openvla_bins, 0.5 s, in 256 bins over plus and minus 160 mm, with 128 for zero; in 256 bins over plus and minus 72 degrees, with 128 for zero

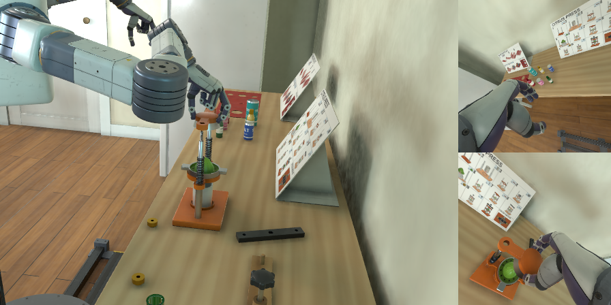R -58 -96 1152, -6 92 39, 99 9 -6, 52, tips 15 13 124, 24 80 125, 6 79 125, -10 42 56, -22 41 51. L -309 -392 1573, -6 92 38, -90 11 -42, 52, tips 15 -13 124, 24 -80 125, 7 -80 125, -10 -40 66, -21 -39 60. Base. Camera 636, 7 -92 -38

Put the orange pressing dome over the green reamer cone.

127 137 132 128 128 128 99 128 128 128 128 128 128 128 128 128 128 128 128 128 128 128 128 128 128 128 128 128 140 128 128 128 128 128 128 128 128 128 128 128 128 128 128 128 128 128 128
